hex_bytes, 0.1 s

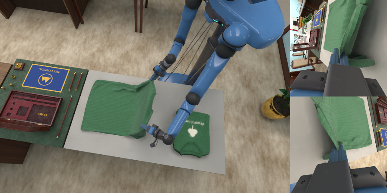R 104 1196 644, -58 70 -42, -80 -58 12, 5. L 36 1210 272, -70 52 49, 56 83 -8, 7. Base. Camera 1396, 4 92 38, 100 -4 0

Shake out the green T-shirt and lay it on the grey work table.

800800800800800800FFF800800800800800800F03800800800
